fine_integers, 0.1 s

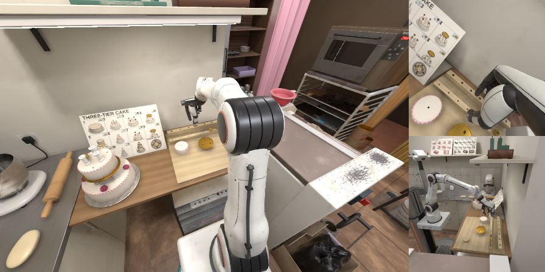R 711 -50 1098, 0 1 -100, 99 15 0, 25, tips 21 34 176, 21 99 178, 9 61 105, -14 57 93, -30 56 85. Base. Camera 20 127 1599, 70 -26 -66, -35 -94 0
71114,-5048,109848,-20477,-23771,-72,2511,2130,3387,17630,2132,9937,17810,916,6118,10524,-1400,5703,9346,-3002,5569,8479,0,0,0

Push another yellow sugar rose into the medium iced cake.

72204,-9830,107474,-20018,-24176,71,2494,2125,3333,17657,2126,9859,17770,907,6140,10559,-1408,5714,9327,-2986,5581,8441,0,-14,-3
